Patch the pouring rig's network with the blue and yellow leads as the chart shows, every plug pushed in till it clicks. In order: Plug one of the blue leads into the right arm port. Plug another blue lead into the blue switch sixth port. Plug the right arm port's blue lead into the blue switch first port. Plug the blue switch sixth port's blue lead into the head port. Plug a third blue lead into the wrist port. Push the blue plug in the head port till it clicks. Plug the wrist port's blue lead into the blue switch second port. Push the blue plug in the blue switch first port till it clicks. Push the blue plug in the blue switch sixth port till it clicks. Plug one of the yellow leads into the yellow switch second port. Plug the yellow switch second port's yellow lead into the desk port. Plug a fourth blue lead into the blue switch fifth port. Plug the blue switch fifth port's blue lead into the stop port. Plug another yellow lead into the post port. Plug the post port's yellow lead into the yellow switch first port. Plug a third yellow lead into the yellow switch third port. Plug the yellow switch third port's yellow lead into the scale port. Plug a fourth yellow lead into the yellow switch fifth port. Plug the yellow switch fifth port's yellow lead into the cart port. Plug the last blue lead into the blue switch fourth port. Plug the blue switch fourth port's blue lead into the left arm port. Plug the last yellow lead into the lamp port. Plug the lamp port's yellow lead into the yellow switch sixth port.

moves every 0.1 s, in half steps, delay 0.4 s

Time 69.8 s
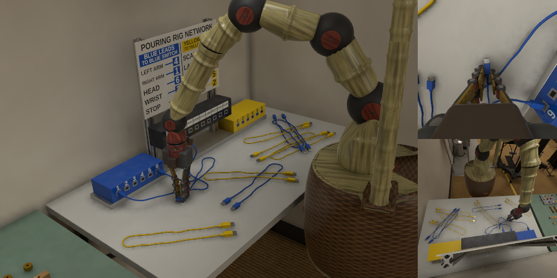C526 R464706575500600499408500539014e525553560

hold
R503480497500502500500
R503458494500506500500
R506434494500516500500
R516426496500524500500
R523434503500532500500
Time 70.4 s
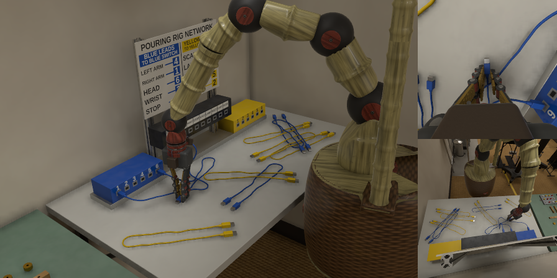C526 R464706575500600499408500539014e525553560

R528448512500536500500
R528464518499538499500
R528470521499536499500
R528472521499536499500
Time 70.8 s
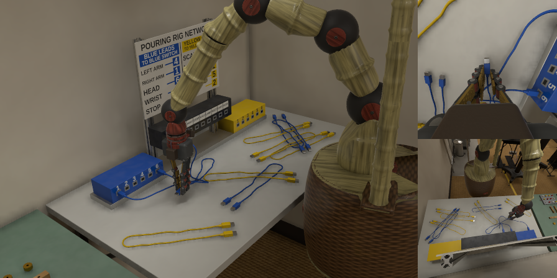C526 R465696574500600500412500548014e531545558

R528474521500536500500
R526476522501538499500
R526478525501538499500
R523480525500536500500
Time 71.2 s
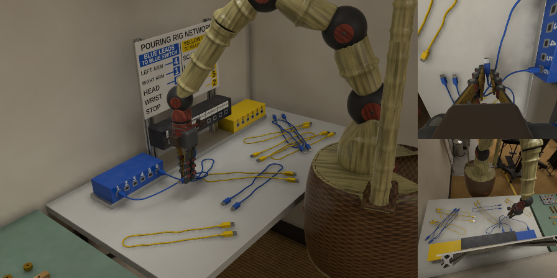C526 R470688577500600499428500569014e537539559

R522480526500536500500
R519480529500536500500
R516478532500536500500
R518478533500536500500
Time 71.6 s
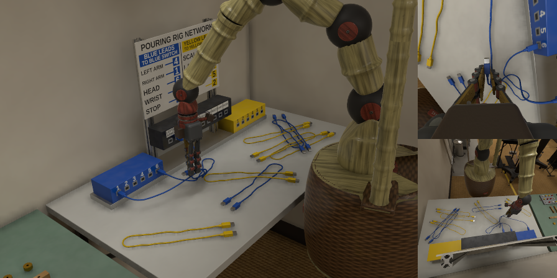C526 R475683581500600500449500586014e542535560

R519480534501538499500
R520480536501538499500
R519480537500536500500
R519482537500536500500
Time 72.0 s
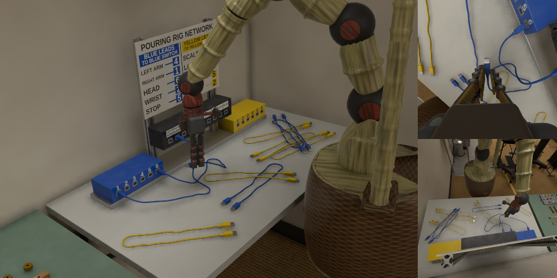C526 R479680587499600499472500596014e546533562

R520484539500536500500
R519484540500536500500
R520484542500538500500
R519488540501538499500
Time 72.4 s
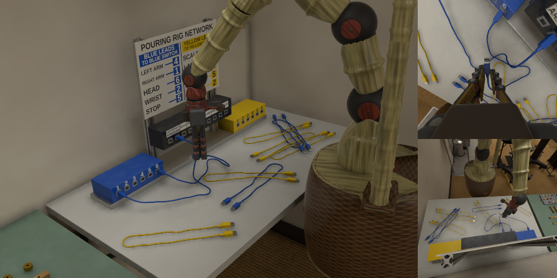C526 R482676594499600500498500600014e549531565

R517492539501536499500
R515494536500536500500
R508496537500536500500
R489496541500536500500
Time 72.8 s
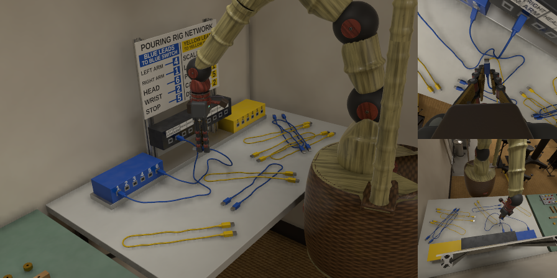C526 R485674603499600499524501597014e552530568

R468498547501536499500
R448500555501526501500
R441500556501516501500
R451498547
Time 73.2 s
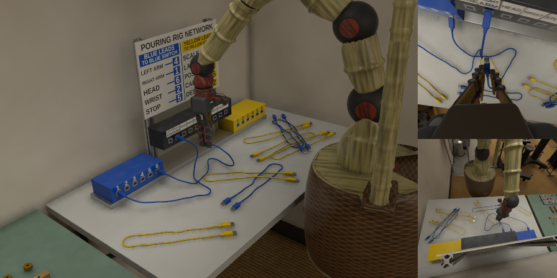C526 R488673610500600500548501587014e553531571

R467496532
R484494515
hold
hold
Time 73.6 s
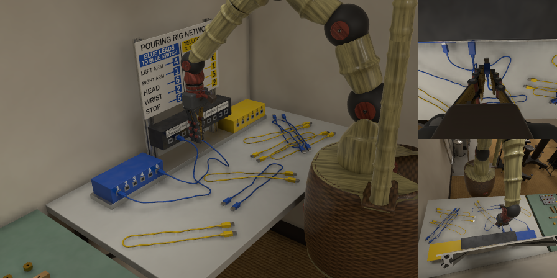C526 R480673620500600500563500577014e546537577

hold
R500498503
R498498507
R498496507
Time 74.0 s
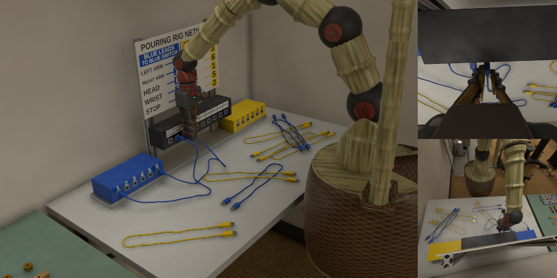C526 R473673626500600500565500576014e544539580

R498496507
R500496506
R498496504
R497496506
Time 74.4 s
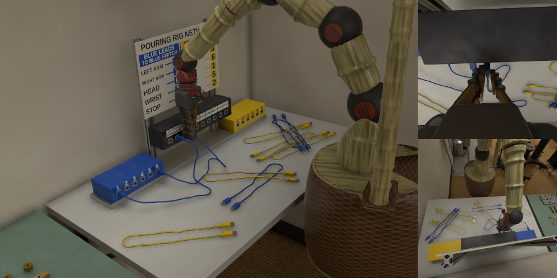C526 R473673626500600500565500576014e544540580

R496496507
R496496507
R496496507
R496496507
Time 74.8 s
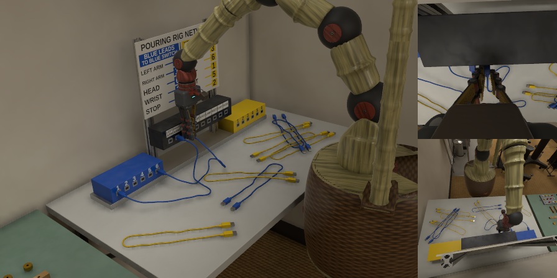C526 R473673627500600500565500576014e543540581

R494496508
hold
hold
hold
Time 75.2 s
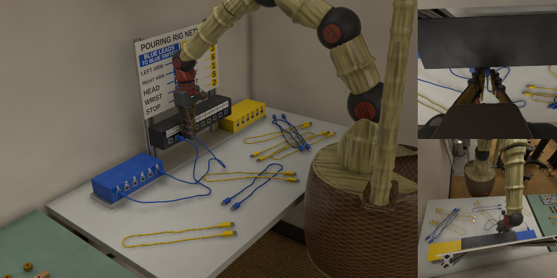C526 R472673628500600500565500576014e542541581

hold
R497496506
R496496507
R491496508503502503500
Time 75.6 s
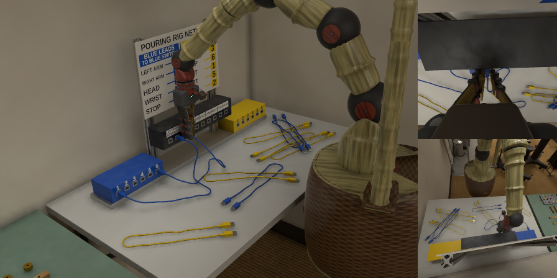C526 R471673628500600500565500576014e542541582

R490496510
R487496512
R484498515504500504500
R483498517
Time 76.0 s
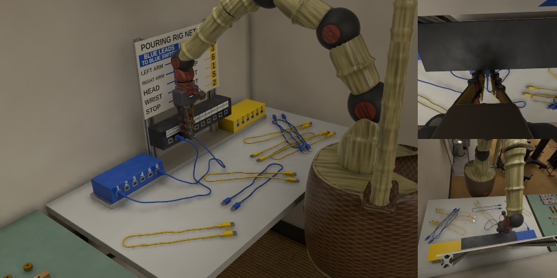C526 R471673628500600500565500576014e542542582

R481498518
hold
R483496517504500507500
hold
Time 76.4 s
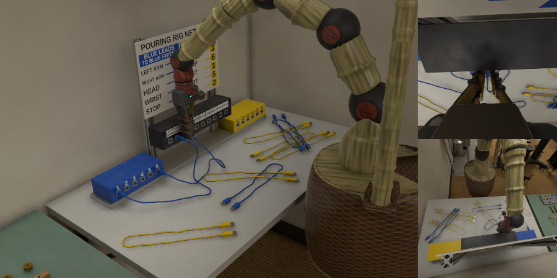C526 R471673628501600500565500576014e541543582

hold
R485494514
R488494511
R493494510504500504500
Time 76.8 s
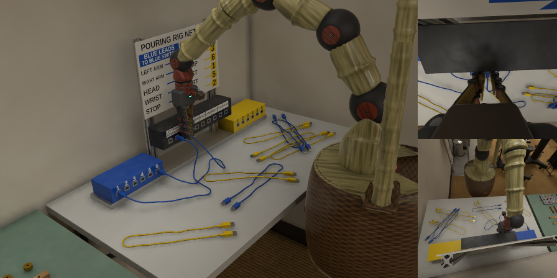C526 R471673629501600499565500576014e540543583

R497494506
R501494501
R506494497501500504500
R507494496
R509492495
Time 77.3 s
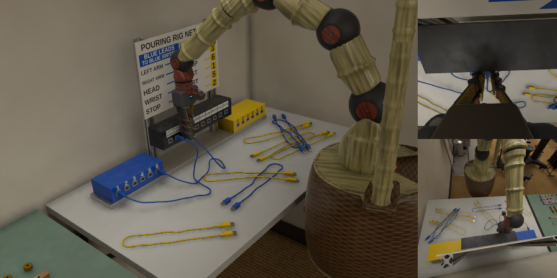C526 R471673629501600500565500576014e541543582

Re490496504
hold
hold
hold
